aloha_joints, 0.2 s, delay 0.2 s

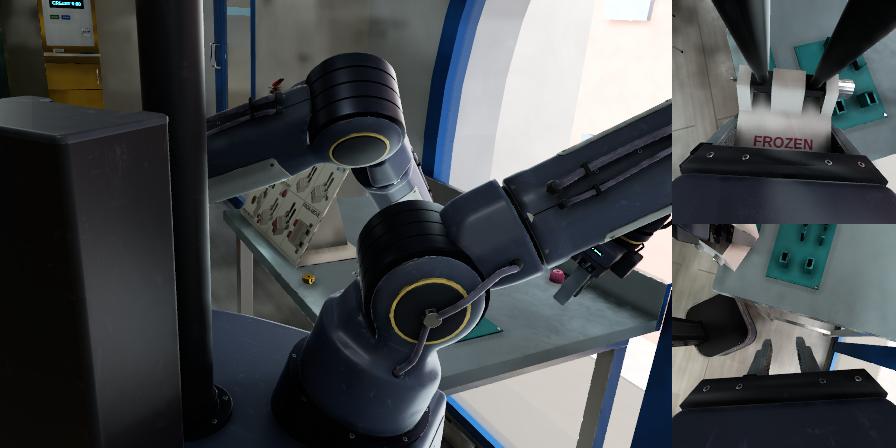R joints 61 41 50 94 -30 55 -75, 476 -339 174, 14 40 -91, 94 -33 0, 34. L joints -80 87 -53 95 24 28 65, 468 -54 90, 47 28 -83, 51 -86 0, 104. Torso joints 589. Base. Camera -426 -328 563, 86 37 -34, 41 -91 4
[-1.403, 1.512, -0.930, 1.654, 0.419, 0.492, 1.138, 0.95, 1.067, 0.708, 0.879, 1.634, -0.520, 0.953, -1.314, 0.31, 0.589, 0.000, 0.000, 0.000]

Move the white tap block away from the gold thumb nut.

[-1.407, 1.625, -0.883, 1.626, 0.452, 0.431, 1.195, 0.85, 1.067, 0.708, 0.879, 1.635, -0.521, 0.952, -1.314, 0.31, 0.589, 0.000, 0.000, 0.000]
